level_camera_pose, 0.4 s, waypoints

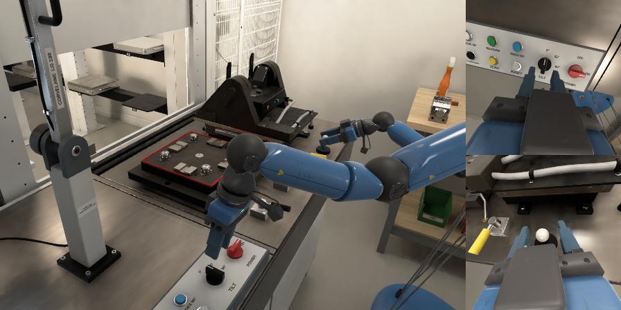R 379 597 1231, -85 46 25, 29 0 96, 58. L -12 524 547, -22 97 -5, 48 15 87, 33. Camera 653, 2 49 87, 100 -4 0
R595649558415546525529500596058 L497631387478597495548515587033

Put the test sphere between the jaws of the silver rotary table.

R595649558415547525529500596047
